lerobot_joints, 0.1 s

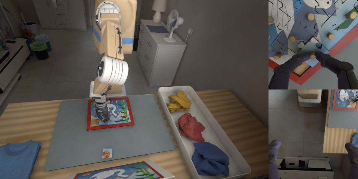R joints 164 -19 -132 72 7 83 147, 279 54 616, 0 0 -100, 0 100 0, 126, tips 0 -74 146, 0 74 147. L joints -3 78 -67 112 -25 -34 54, 86 445 51, -2 2 -100, -70 71 3, 7, tips 0 11 146, 0 -13 146. Torso joints 669. Base. Camera 59 970 805, -21 -71 -68, -98 19 10
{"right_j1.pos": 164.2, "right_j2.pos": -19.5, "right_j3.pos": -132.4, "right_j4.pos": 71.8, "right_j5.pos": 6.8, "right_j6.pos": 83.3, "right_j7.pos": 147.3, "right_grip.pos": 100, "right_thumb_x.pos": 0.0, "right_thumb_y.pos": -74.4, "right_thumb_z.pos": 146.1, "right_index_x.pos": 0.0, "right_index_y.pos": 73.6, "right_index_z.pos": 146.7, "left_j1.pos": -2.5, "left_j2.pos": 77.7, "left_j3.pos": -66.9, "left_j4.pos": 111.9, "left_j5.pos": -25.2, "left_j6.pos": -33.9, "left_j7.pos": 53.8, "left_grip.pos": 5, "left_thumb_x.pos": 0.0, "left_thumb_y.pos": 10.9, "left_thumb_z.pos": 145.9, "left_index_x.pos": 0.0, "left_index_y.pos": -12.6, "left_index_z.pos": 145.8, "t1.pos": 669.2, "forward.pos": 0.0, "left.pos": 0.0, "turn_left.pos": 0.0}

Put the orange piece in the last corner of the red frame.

{"right_j1.pos": 164.2, "right_j2.pos": -19.4, "right_j3.pos": -132.4, "right_j4.pos": 71.8, "right_j5.pos": 6.8, "right_j6.pos": 83.3, "right_j7.pos": 147.3, "right_grip.pos": 100, "right_thumb_x.pos": 0.0, "right_thumb_y.pos": -74.4, "right_thumb_z.pos": 146.1, "right_index_x.pos": 0.0, "right_index_y.pos": 73.6, "right_index_z.pos": 146.8, "left_j1.pos": -2.6, "left_j2.pos": 77.3, "left_j3.pos": -66.9, "left_j4.pos": 111.4, "left_j5.pos": -25.0, "left_j6.pos": -33.8, "left_j7.pos": 53.6, "left_grip.pos": 0, "left_thumb_x.pos": 0.0, "left_thumb_y.pos": 3.7, "left_thumb_z.pos": 142.9, "left_index_x.pos": 0.0, "left_index_y.pos": -0.4, "left_index_z.pos": 140.5, "t1.pos": 669.2, "forward.pos": 0.0, "left.pos": 0.0, "turn_left.pos": 0.0}
